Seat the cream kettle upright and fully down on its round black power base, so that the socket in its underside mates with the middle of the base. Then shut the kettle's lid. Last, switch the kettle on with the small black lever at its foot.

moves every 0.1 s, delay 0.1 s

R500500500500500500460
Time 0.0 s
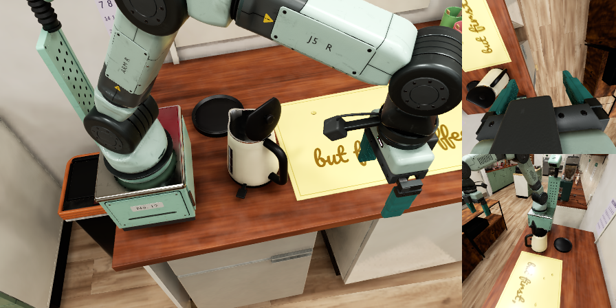C553 R550629325500600500513500401094e476556358

R499506507502501499460
R496515517506503497460
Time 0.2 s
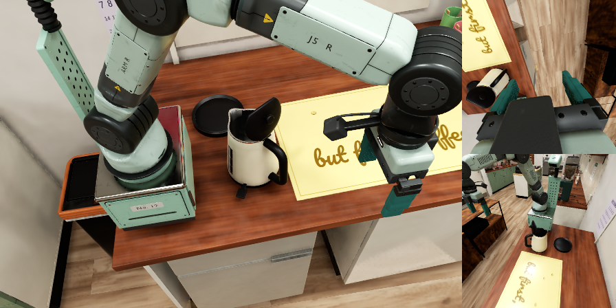C553 R550629325500600500513500401084e476556358

R494524526510505495500
R493529533513507494500
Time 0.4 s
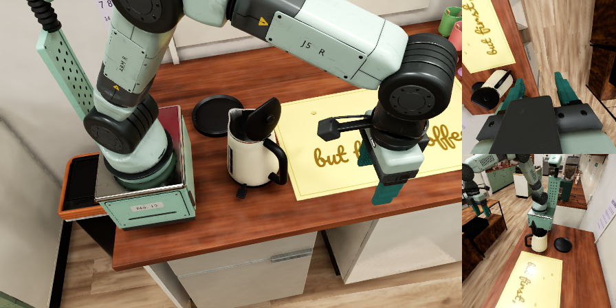C553 R549635332504600508509507401054e474555359

R492531536515508493500
R491531534516508493500
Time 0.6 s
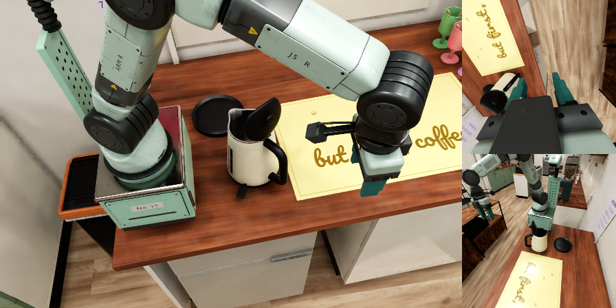C553 R548640337508599515505514401054e473554359

R490531531517508493500
R489531530517507494500
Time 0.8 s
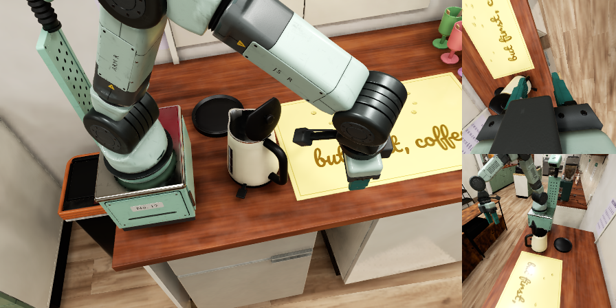C553 R546647344515596525501525403052e471554358

R486530528517507495500
R484529527517507495500
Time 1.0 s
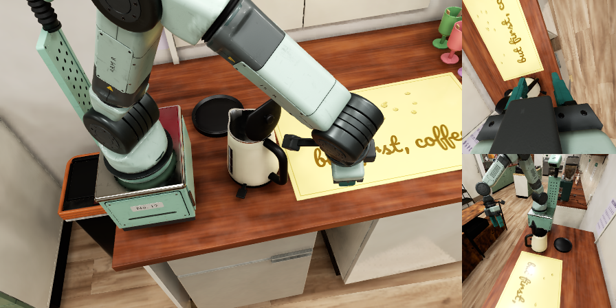C553 R544653351521591536497537407052e470553357

R481528524518507495500
R478530520518507495500
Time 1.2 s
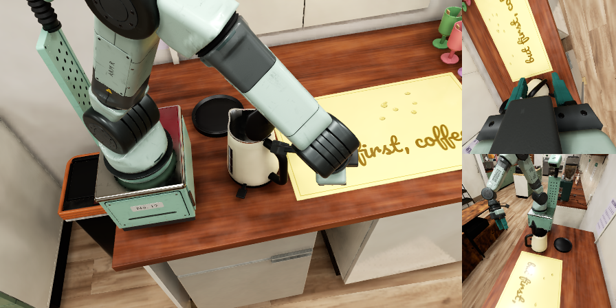C553 R539660357528584547494551414052e469555352

R476531516518506496500
R476530513518506497500
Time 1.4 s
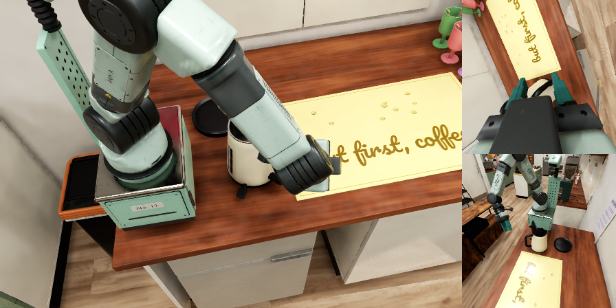C553 R536666360532578554492559420052e469556349

R475528509518505497500
R472528506518505497500
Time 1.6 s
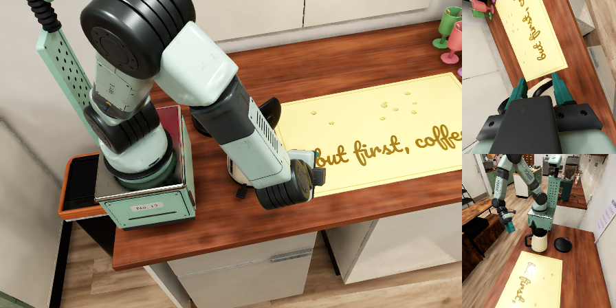C553 R531672363536569562490569429052e471559342

R471527506518505497500
R471528509518505497500
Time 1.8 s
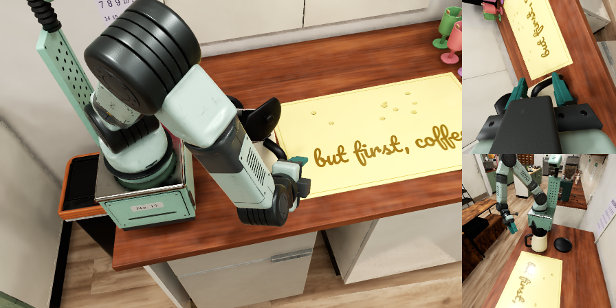C553 R525678364540560569490578438052e472565332

R474528512518504498500
R475531516518503498500
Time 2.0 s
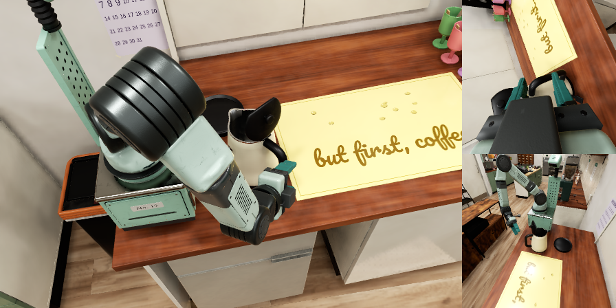C553 R519683366544549575490586449052e472573322

R480531519517502499500
R485529521515502499500
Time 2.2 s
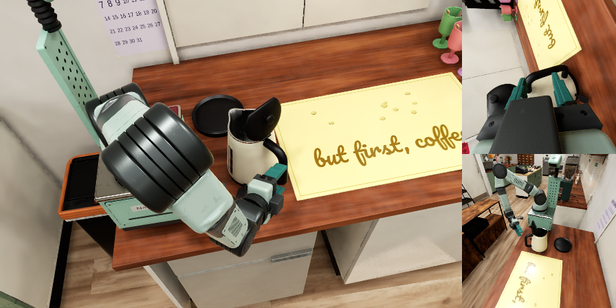C553 R514690370547538580491592461052e473584311

R488523518511502499500
R489519514506501500500
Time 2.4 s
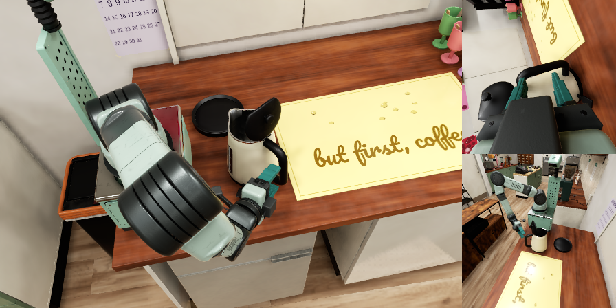C553 R512696375548530583491595471052e475598304

R493513509503500500500
R498506506
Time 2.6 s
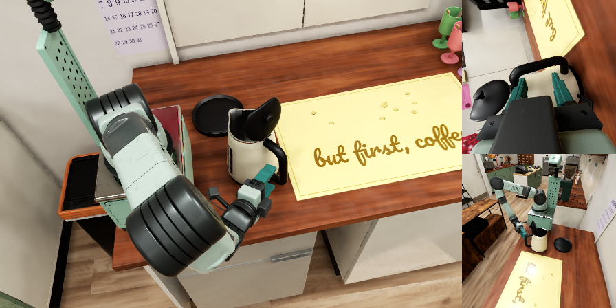C553 R510699377549526583491596475052e475606300

R501502504
hold
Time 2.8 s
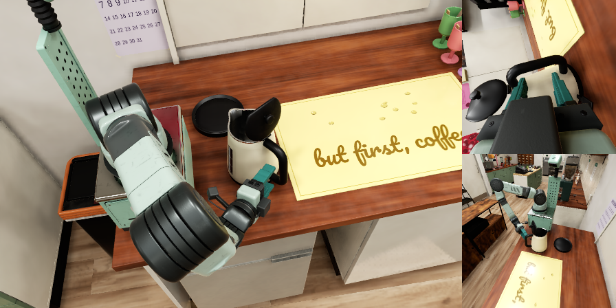C553 R510700378549526583492597475052e476609299

R501501502
hold
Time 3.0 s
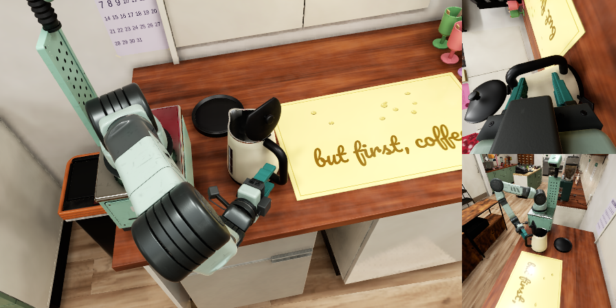C553 R510700379549526583491596475052e476609300

hold
R501500502
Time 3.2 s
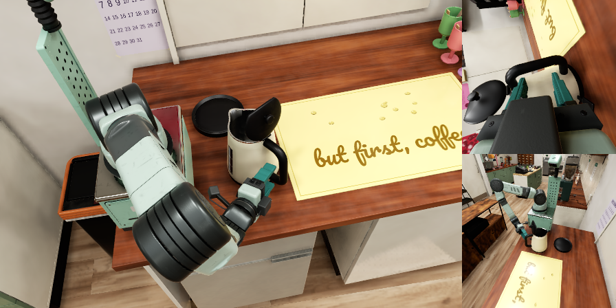C553 R510700379549526583491596475052e476610300

R502503510
R504506519
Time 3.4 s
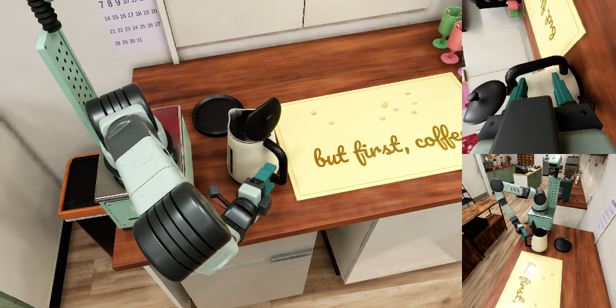C553 R510700380549526583492596475052e476610300

R508508523
R511508524
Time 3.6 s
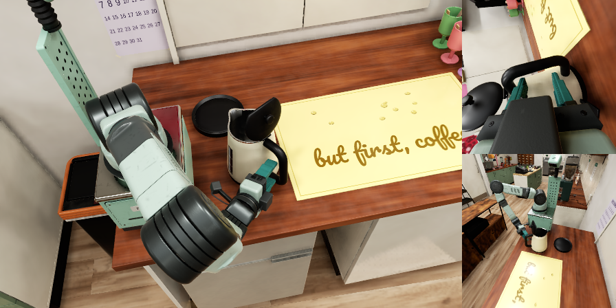C553 R511702384549526583491596475052e478612300

R512508522
R511507519
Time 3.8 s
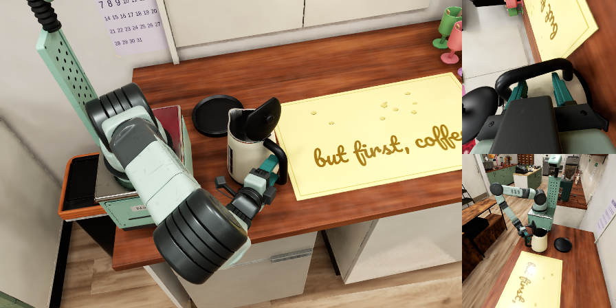C553 R515704390548526584492596475052e483618301

R510505516
R508503513
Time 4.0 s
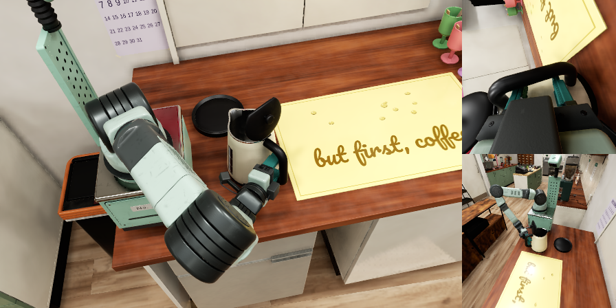C553 R516705393549526584491596475052e484619302

R505502507
R502501502
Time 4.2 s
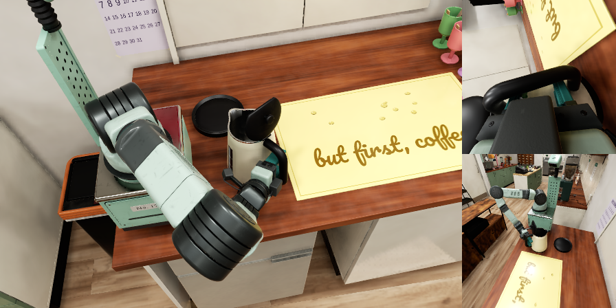C553 R518706395548526584491596475052e486621303

hold
hold
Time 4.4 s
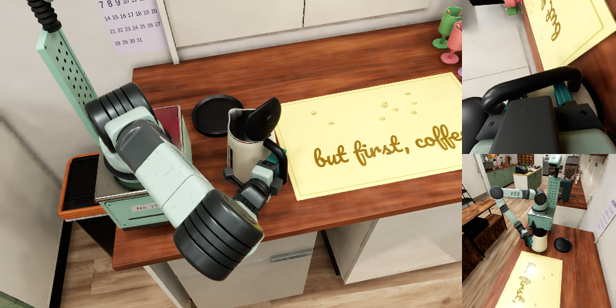C553 R518706395549526583492596475052e487621303

R500499500500500500536
R500498500
R500497500
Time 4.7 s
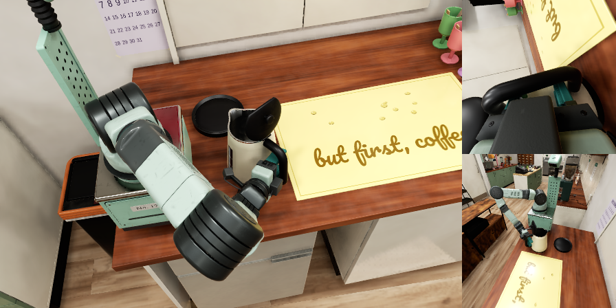C553 R518705395549526583492596475059e487621303

R501498500
R501498499
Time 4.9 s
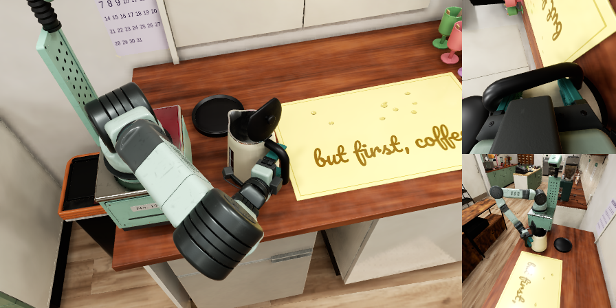C553 R518705395549526583491596475078e487621303

R500494501
R499489500501500501500
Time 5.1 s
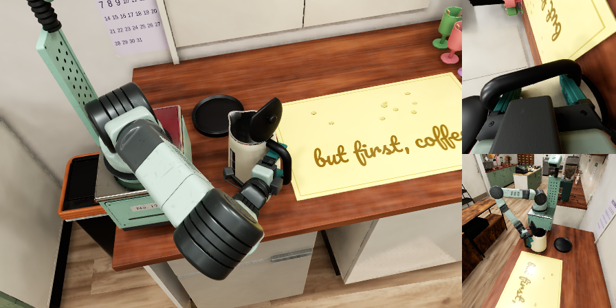C553 R518705395549526583492596475080e487621303

R499484501503500503500
R499478501
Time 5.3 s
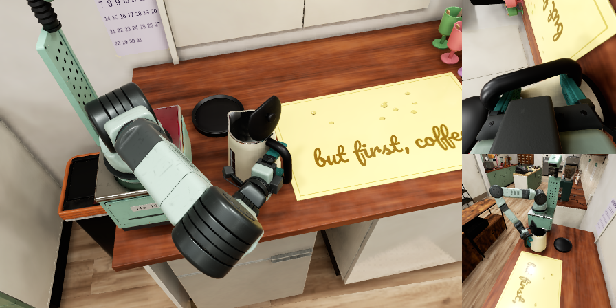C553 R518703395549526583492596474081e486619304

R498474504503499503500
R497471512503495502500
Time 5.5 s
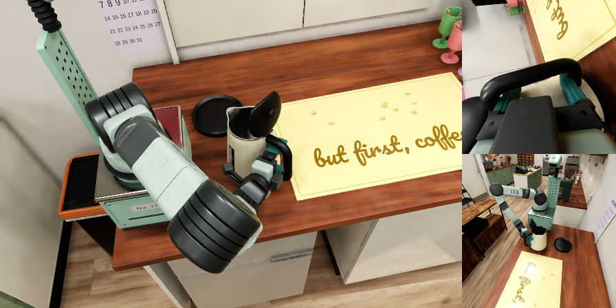C553 R518699396549526583491596475081e486616304

R494471524502491502500
R490478536502488502500e514484519
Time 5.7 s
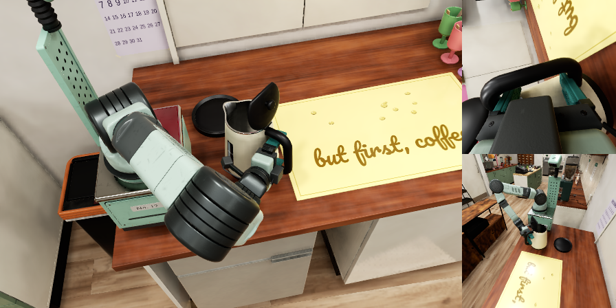C553 R518693399545526586492597475081e486610306

R485486545502486502500e521496521
R482494549502484502500
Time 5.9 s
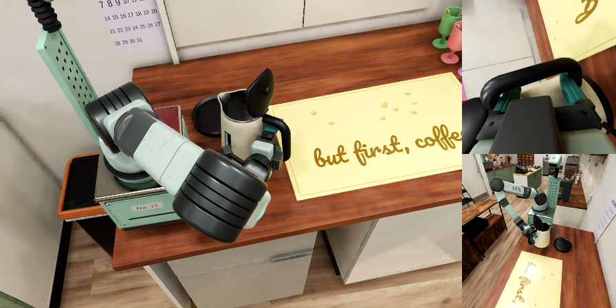C553 R516690407536526589494596474081e489606310

R481497551502482503500
R481498549502482503500
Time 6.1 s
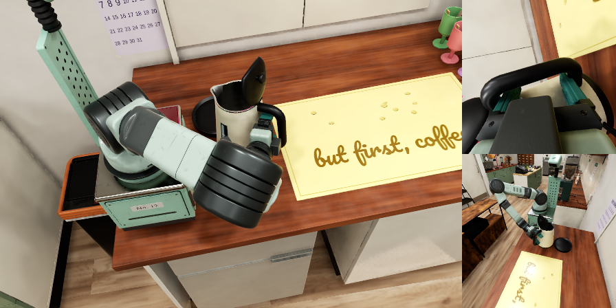C553 R511689420522526594499596474081e498607319

R480498547502483503500
R480498544501484503500
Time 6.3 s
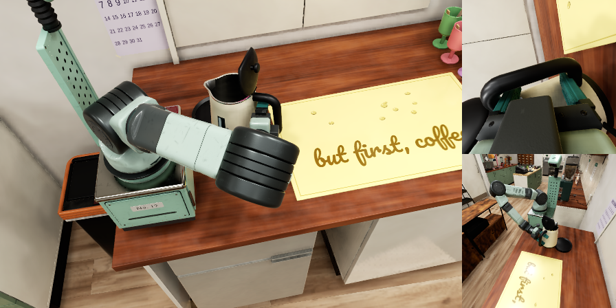C553 R508689428513526596501597474081e502608322

R480498543501485503500
R480498541501486503500
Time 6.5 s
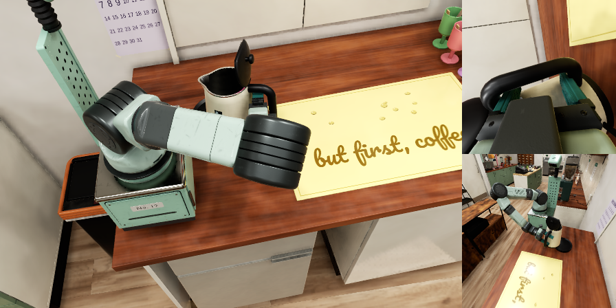C553 R505690437502526597504597474081e508609330

R480498538501487503500e517507533
R482498535500488503500
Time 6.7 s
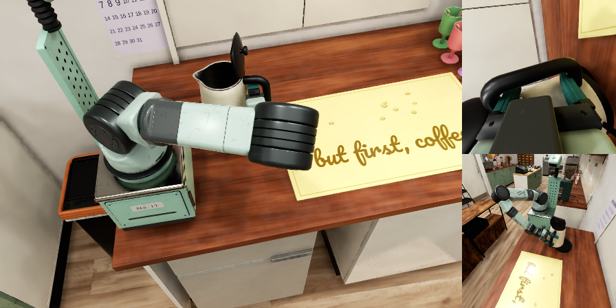C553 R501690446492525596506597475081e512610338

R483498534500489503500
R485498529500491503500
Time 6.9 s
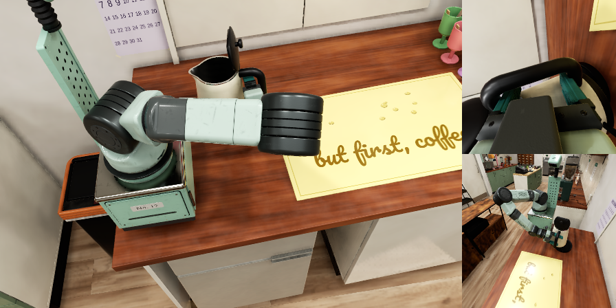C553 R497690454483526595509596475081e516612345

R486498526501492503500
R488500521500494503500
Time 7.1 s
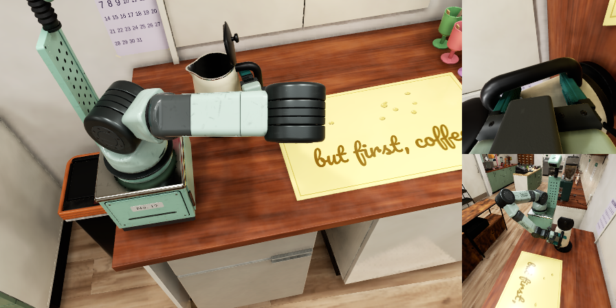C553 R494690460477526594511597476081e518613351

R489502518500495503500
R490505515500496503500
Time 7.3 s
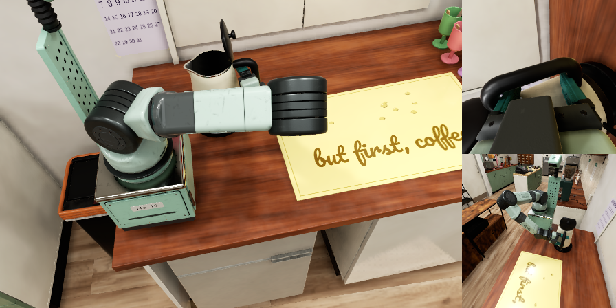C553 R492691464473526593512597477081e520614356

R493508511
R496510506
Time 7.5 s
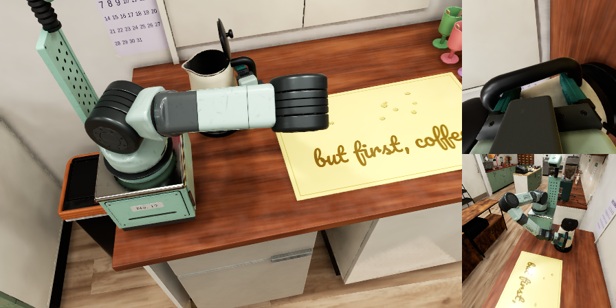C553 R490693468471525592513597478081e522618361

R498509503
R500504500
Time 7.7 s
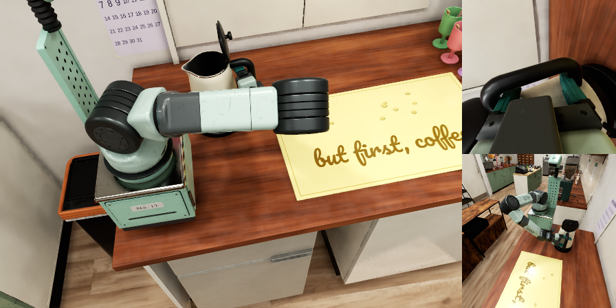C553 R490695469471525592513597478081e522620361

R499500500499499504500
hold
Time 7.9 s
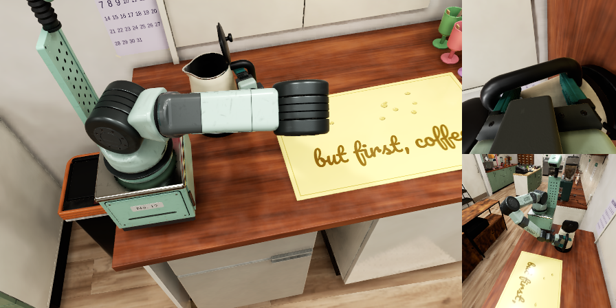C553 R490696469471525592512597477081e523621362

hold
hold
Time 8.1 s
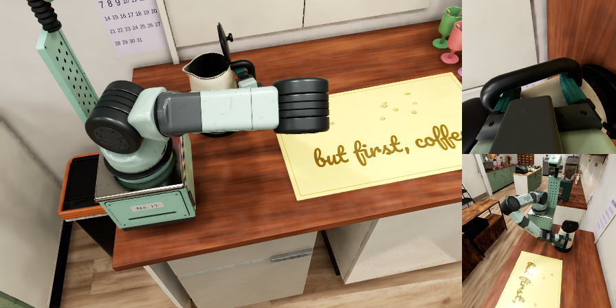C553 R490696469470525592512597477081e523621362

hold
hold
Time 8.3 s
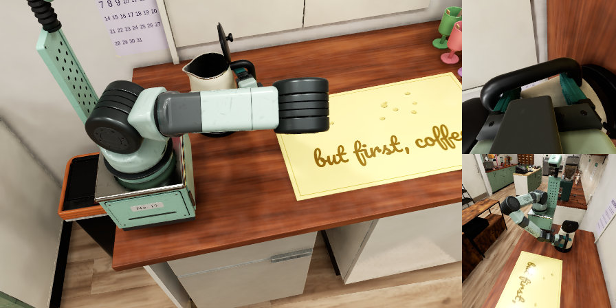C553 R490696469470525592512597477081e523621362

hold
hold
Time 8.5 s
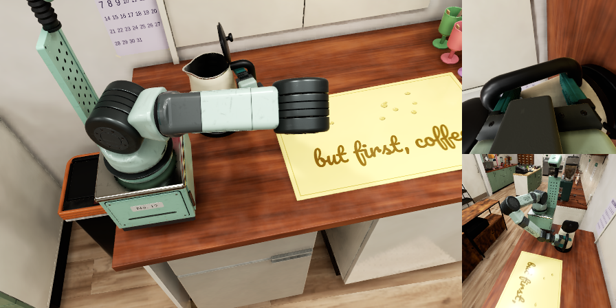C553 R490696469470525592512597477081e523621362

hold
hold
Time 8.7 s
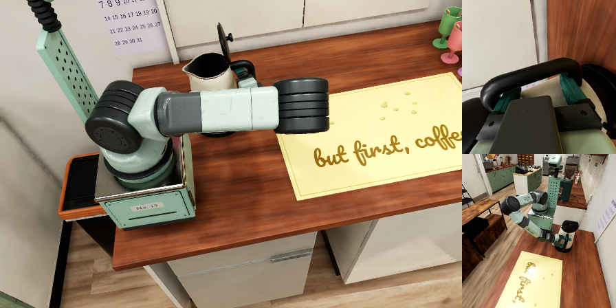C553 R490696469470525592512597477081e523621362

hold
hold
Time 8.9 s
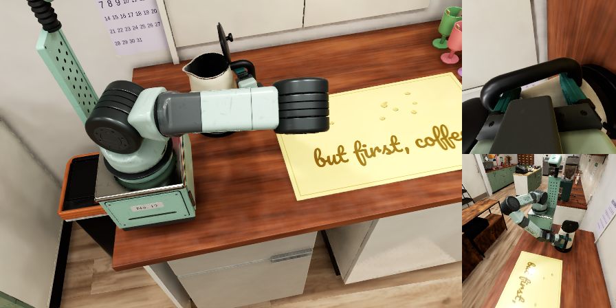C553 R490696469470525592512597477081e523621362

hold
hold
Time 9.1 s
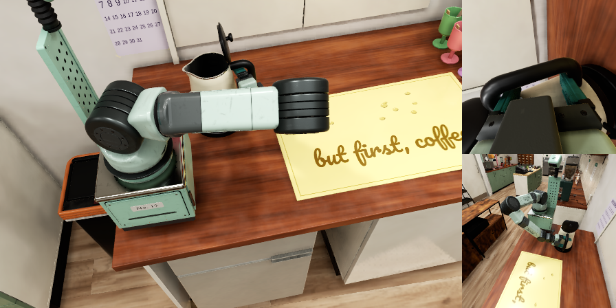C553 R490696469470525592512597477081e523621362

hold
hold
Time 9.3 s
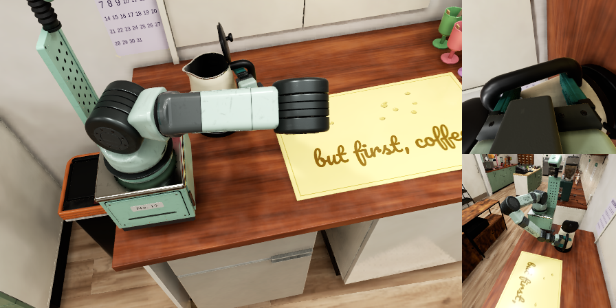C553 R490696469470525592512597477081e523621362

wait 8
R499501500500500504500
R499505500500500505500
R499507500
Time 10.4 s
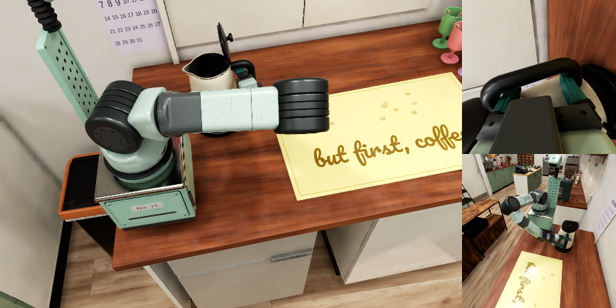C553 R490696469470525592512597478081e523621362

R499507500
R499506500
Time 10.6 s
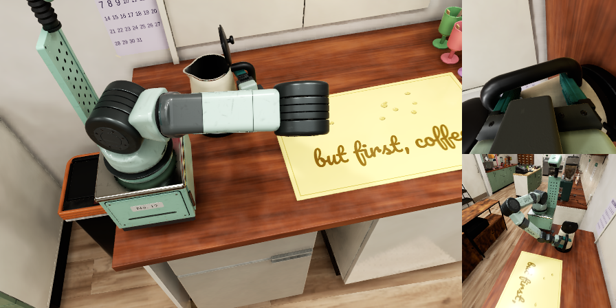C553 R490698469470524592511597478081e523623363

R499505499
R499504499499500502500
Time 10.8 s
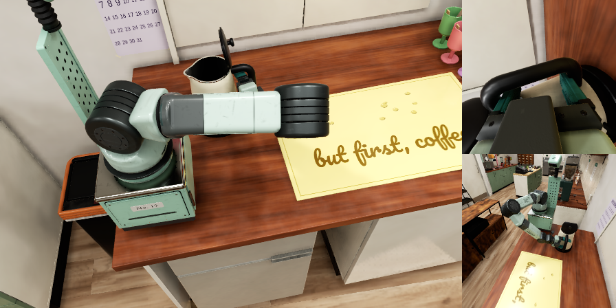C553 R490701469470524592511597478081e523626363

R499504499499500501500
hold
